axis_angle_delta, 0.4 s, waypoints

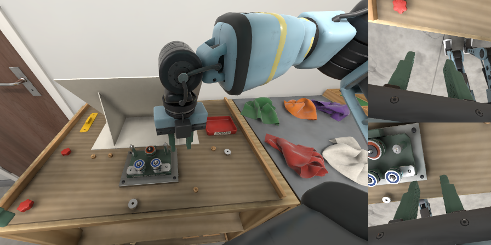R 423 -96 1003, 0 0 -100, -15 -99 0, 32. L 379 283 1004, 0 0 -100, -33 -95 0, 45. Base. Camera 203 -28 1289, 71 -25 -66, -33 -94 0

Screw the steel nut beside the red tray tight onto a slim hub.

right position: 0.7 -1.3 0.9; rotation: -0.02 -0.48 0.88 5.3; gripper: 4.1
left position: 0.0 0.0 0.0
base: 0.0 0.0 0.0
